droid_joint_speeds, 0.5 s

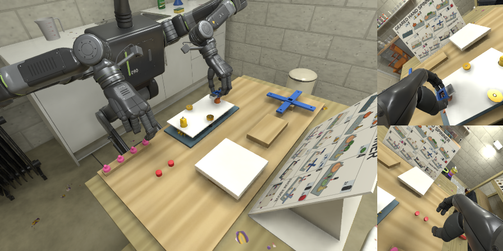R joints 124 66 -94 120 -102 80 -124, 484 -268 165, 0 0 -100, 100 -1 0, 37, tips 15 21 125, 23 73 126, 6 72 125, -10 40 66, -22 39 60. L joints 128 39 -109 127 71 -73 93, 453 97 98, -2 -6 -100, -100 1 2, 25, tips 15 -26 124, 23 -66 125, 6 -66 125, -10 -42 56, -22 -42 51. Torso joints 182. Base. Camera 879 -467 519, -57 52 -64, 72 69 -8

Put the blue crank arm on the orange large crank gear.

[0.00, 0.00, 0.00, 0.00, 0.00, 0.00, 0.00, 0.61, 0.000, 0.000, 0.000, 0.000, 0.000, 0.000, 0.000, 0.000, 0.000, 0.000, 0.000, 0.000, 0.000, 0.000, 0.000, -0.01, -0.01, -0.07, 0.02, -0.07, 0.04, 0.05, 0.89, 0.000, 0.000, 0.000, 0.000, 0.000, 0.000, 0.000, 0.000, 0.000, 0.000, 0.000, 0.000, 0.000, 0.000, 0.000, 0.000, 0.000, 0.000, 0.000]
